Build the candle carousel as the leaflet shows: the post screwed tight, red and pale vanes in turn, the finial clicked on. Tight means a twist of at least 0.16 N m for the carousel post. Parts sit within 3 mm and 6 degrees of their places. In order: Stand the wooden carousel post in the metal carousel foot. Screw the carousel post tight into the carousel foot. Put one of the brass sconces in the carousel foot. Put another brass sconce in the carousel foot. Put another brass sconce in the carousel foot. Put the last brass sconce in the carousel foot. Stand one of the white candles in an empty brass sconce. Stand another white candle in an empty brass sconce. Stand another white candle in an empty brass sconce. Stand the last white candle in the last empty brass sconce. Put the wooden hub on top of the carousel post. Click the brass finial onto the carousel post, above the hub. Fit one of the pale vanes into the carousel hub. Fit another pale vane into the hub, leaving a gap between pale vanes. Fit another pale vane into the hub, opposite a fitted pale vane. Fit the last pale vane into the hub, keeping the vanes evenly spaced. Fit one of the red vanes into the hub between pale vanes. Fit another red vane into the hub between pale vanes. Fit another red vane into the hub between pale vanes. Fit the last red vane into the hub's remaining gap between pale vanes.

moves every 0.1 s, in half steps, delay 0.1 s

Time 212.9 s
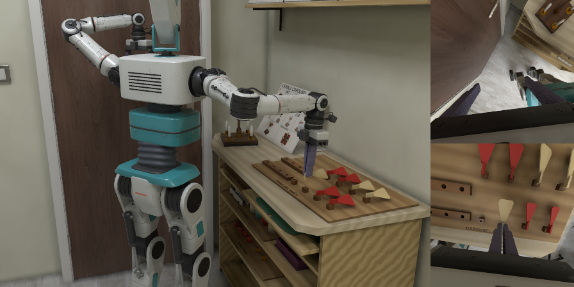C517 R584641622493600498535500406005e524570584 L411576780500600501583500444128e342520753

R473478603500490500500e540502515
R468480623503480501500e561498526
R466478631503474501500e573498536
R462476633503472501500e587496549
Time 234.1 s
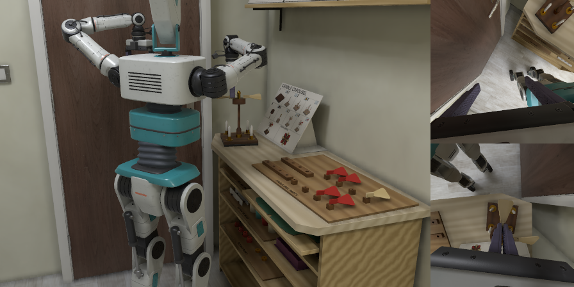C517 R520603790501600499494501600005e544547719 L411576780500600501583500444128e342520753

R500500504500506500500
hold
hold
R500502500502500499514
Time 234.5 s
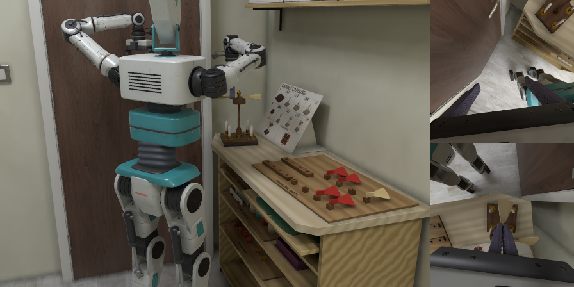C517 R520603791501600499500501600005e544547720 L411576780500600501583500444128e342520753

R500502500500500500505
hold
hold
R500500500
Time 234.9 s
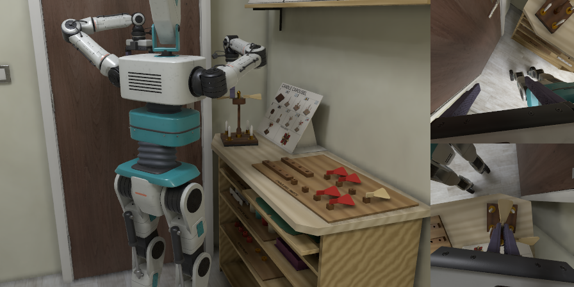C517 R520603791501600499500501600019e544547720 L411576780500600501583500444128e342520753

hold
hold
hold
hold
R500484500
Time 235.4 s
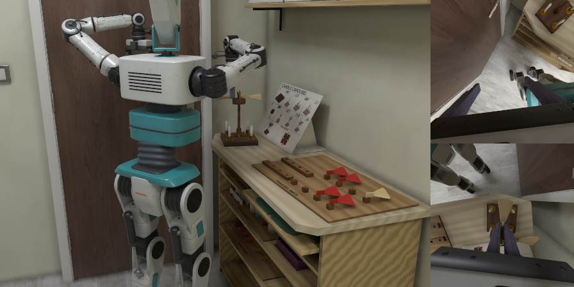C517 R520603791501600499500501600009e544547720 L411576780500600501583500444128e342520753

R501466497
R504446491
R510436481500502500511
R525444457500506500500
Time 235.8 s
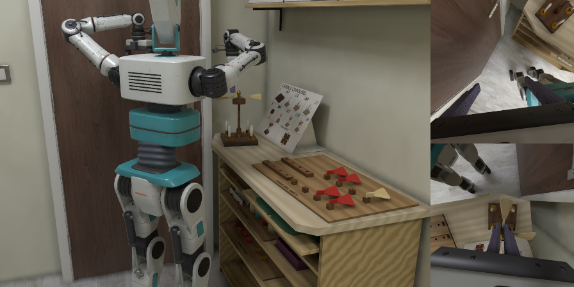C517 R521594789501600499500501600009e543544719 L411576781500600501583500444128e342520753

R538462430500512500500
R553486408501524502500e577478414
R564506394499534503500e581482396
R566520386496544502500
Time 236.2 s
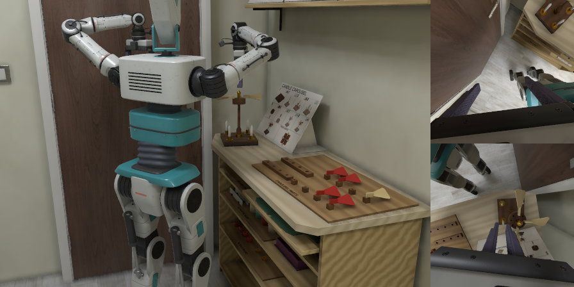C517 R533588770501600500517499599020e559537701 L411576780500600501583500444128e342520753

R566530386496550502500
R566534386496552502500
R565536384496554502500
R563540385496554502500
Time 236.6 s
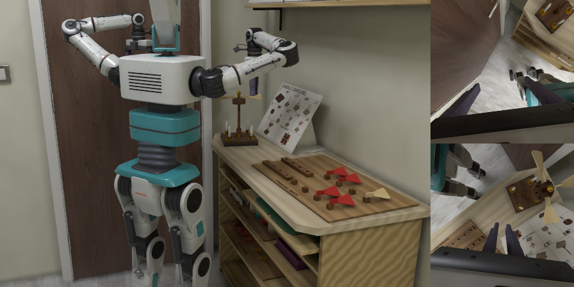C517 R547595745500600500553500585020e573543675 L411576780500600500583500444128e342520753

R561542384496554502500e523532377
R559542385496552502500e511534376
R560540387496552502500e500540380
R563540388496554500500e489544386
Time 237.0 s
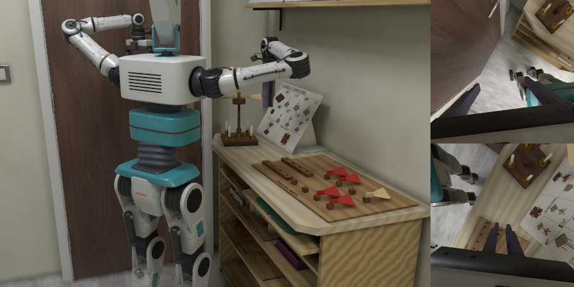C517 R561604720498600499582502557020e576551647 L411576780500600501583500444128e342520753

R564540389496552500500e479546389
R561542389496552502500
R556542389496552502500
R558538388496552500500
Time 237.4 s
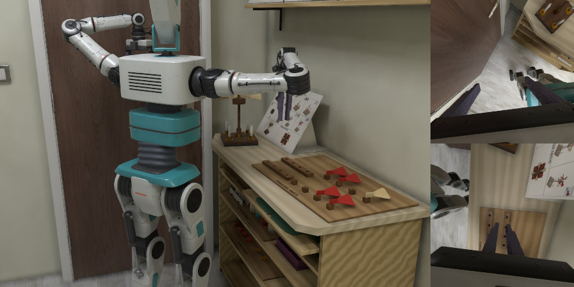C517 R575613696496600499598504520020e569562623 L411576780500600501583500444128e342520753

R562534386495552498500
R564532387496552500500
R565532388496552500500
R564534389495552498500
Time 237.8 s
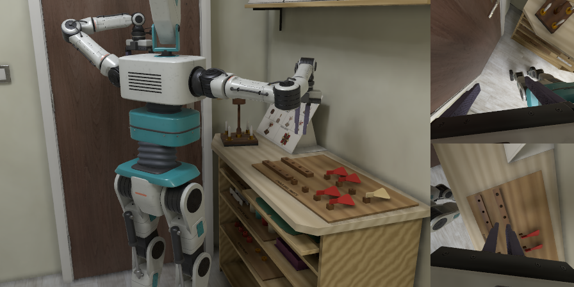C517 R588620674494600498599505485020e561568610 L411576780500600501583500444128e342520753

R560532391495550498500e459522461
R561530389497550499500e464520471
R564532387497552499500e473512478
R566534386495552498500e484502486
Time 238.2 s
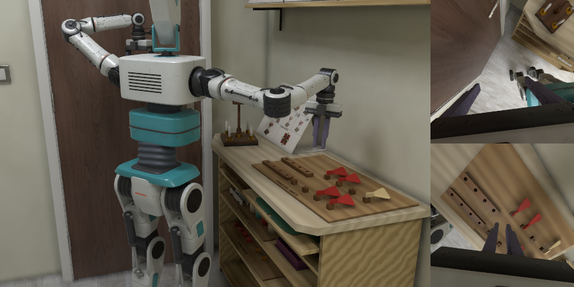C517 R603628646493600498582505444020e550572599 L411576780500600501583500444128e342520753

R566534386495552498500e493502495
R566532390495552498500e501500502
R567532396494550497500e515494512
R566532397494544497500e524490519
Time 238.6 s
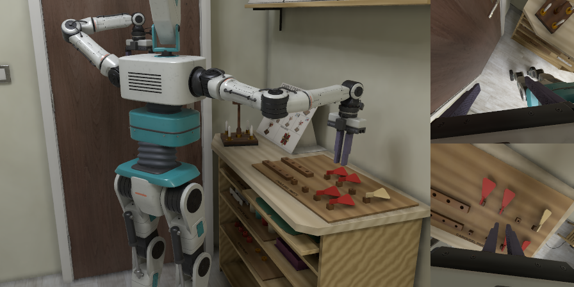C517 R616634623492600498558503419020e549573599 L411576780500600501583500444128e342520753

R562532399496536497500e531490529
R554532410496524497500e540490538
R547530427496514497500
R534524453
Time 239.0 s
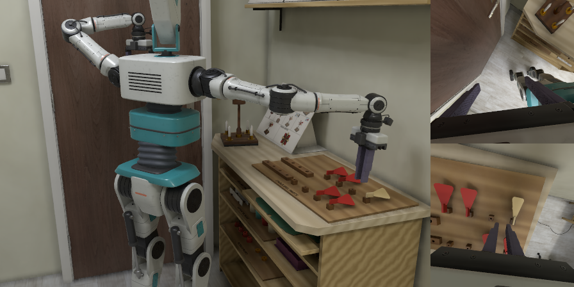C517 R628642602491600498536502407020e556570605 L411576780500600501583500444128e342520753

R523516474498500496500
R515508490
R508502498
hold
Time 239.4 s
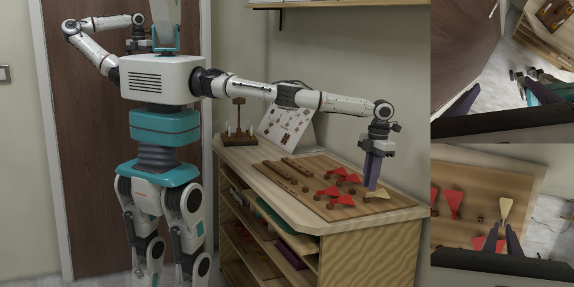C517 R632645597492600498535501406020e563568612 L411576780500600501583500444128e342520753

hold
R504502498
R504506498
R504508500497500499500
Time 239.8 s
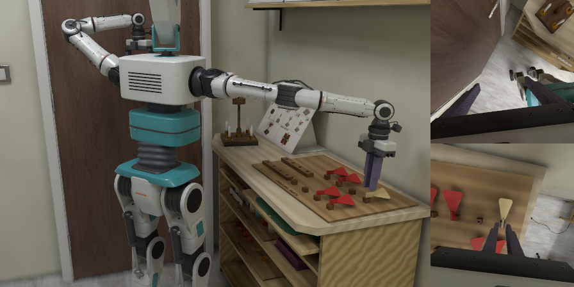C517 R632645597492600497535500406020e563568613 L411576780500600501583500444128e342520753

R504512498
R504518498
R501524497
R501522497
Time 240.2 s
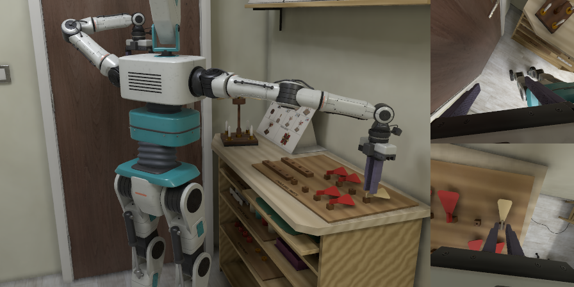C517 R632649596492600496535499406020e564568615 L411576780500600501583500444128e342520753

R501516497
R502510499
hold
hold
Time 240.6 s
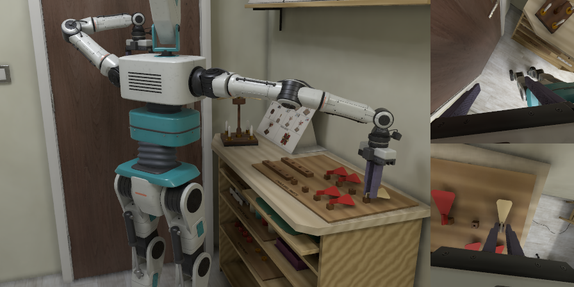C517 R633652596493600496535499406020e565568617 L411576780500600501583500444128e342520753

hold
R498500501500500500480
hold
R500500500
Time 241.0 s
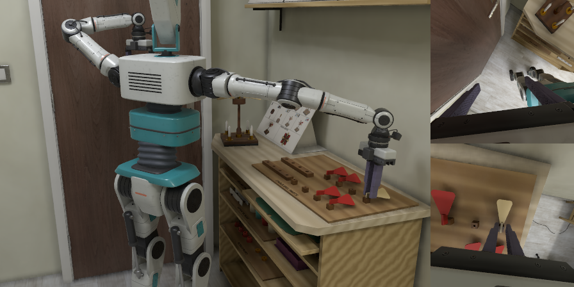C517 R633652596493600496535499406016e565568616 L411576780500600501583500444128e342520753

hold
hold
hold
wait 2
R501486497 L500494500
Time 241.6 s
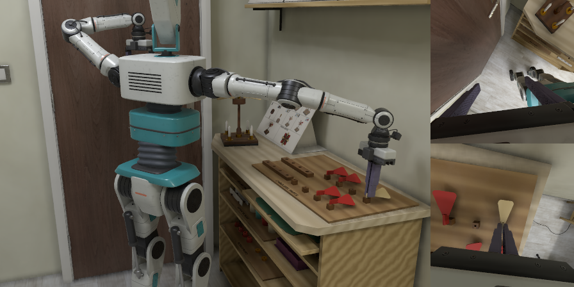C517 R632652596493600497535500406005e565568616 L411576781500600501583500444128e342520753

R501468497
R500456500
R496452509
R486460533501496502500
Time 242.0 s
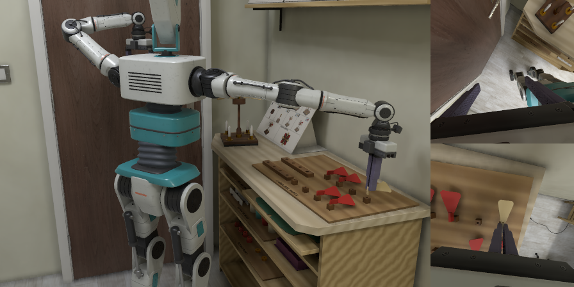C517 R633645596493600496535499406005e563568613 L411576780500600501583500444128e342520753

R472468558501494502500
R460472578500480500500
R450472594500462500500
R443476602499446503500
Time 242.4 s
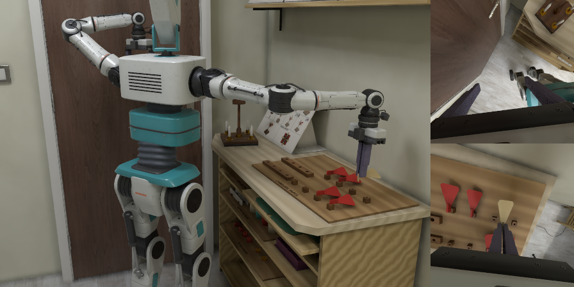C517 R625637613495600494550498413005e553570602 L411576780500600501583500444128e342520753

R443480607500430504500
R444482609500420504500e493502495
R444480609500418504500e501504502
R446478608500418504500e509498509
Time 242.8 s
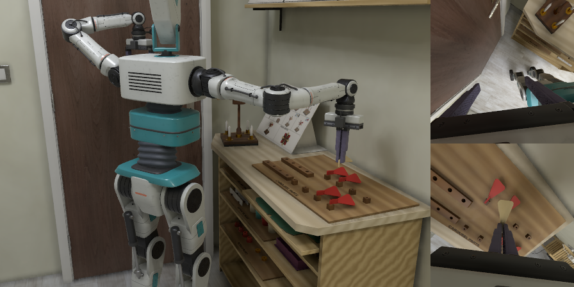C517 R614633634498600490585497447005e551570600 L411576781500600501583501444128e342520753

R446478608500416504500e517494516
R444478609500416504500e527494524
R444476611500416504500
R444476611500416504500
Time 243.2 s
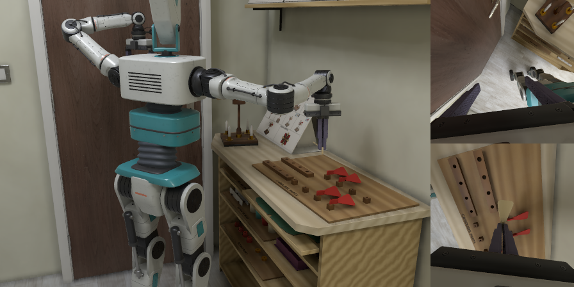C517 R600627660504599489599498516005e556569604 L411576780500600501583500444128e342520753

R444474609498418505500
R444474609498418505500
R446476608500418504500
R445476606500418504500
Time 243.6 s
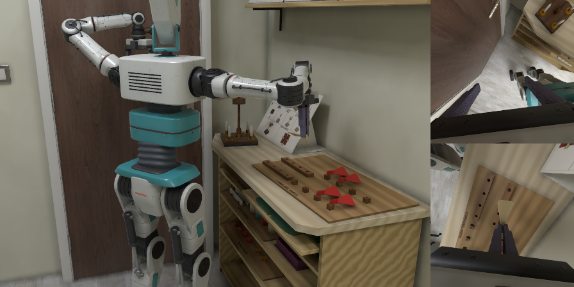C517 R589622681507599490576501565005e563566613 L411576781500600501583500444128e342520753

R443474607500418504500
R445470606498418505500e539466586
R447468605498418505500e533460591
R448468607500420504500
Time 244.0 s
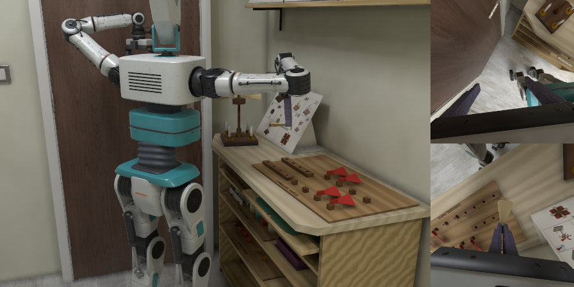C517 R576615704509599494522504597005e573560631 L411575781500600501583501444128e342520753

R447472605500420504500
R447472605500418504500
R444472609500418504500
R442470608500418504500e494470605
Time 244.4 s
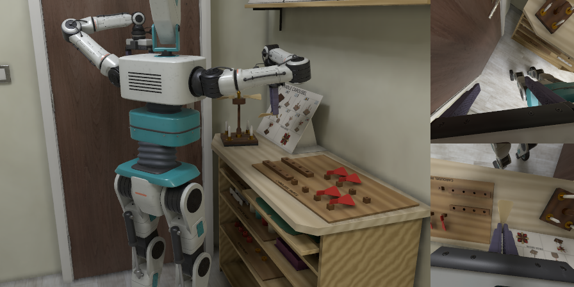C517 R563609727508600498461505592005e577553653 L411576780500600501583501444128e342520753

R443468605500418504500e485470601
R444466604502418504500
R446468603500418504500
R446472603500422504500
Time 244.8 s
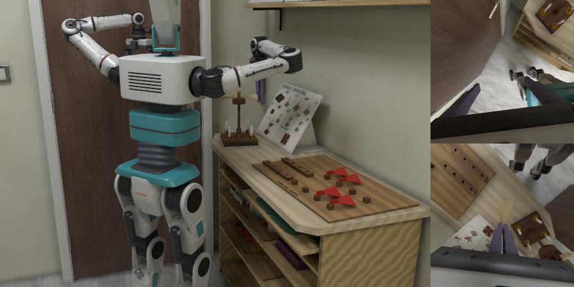C517 R550602750504600501414503551005e573547677 L411576780500600501583501444128e342520753

R445472606502428504500
R449476600501444502500
R454482588501464502500
R465494566503482501500
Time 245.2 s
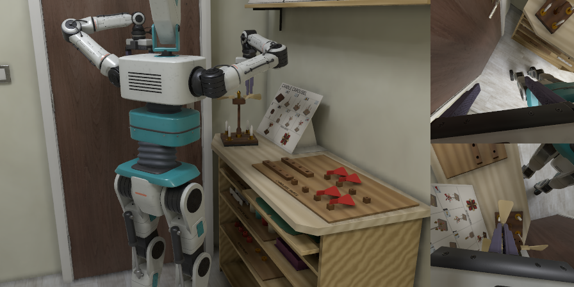C517 R537595774500600501400500502005e559544704 L411576781500600501583501444128e342520753

R480506540
R491508518502500499500
R498504505
hold
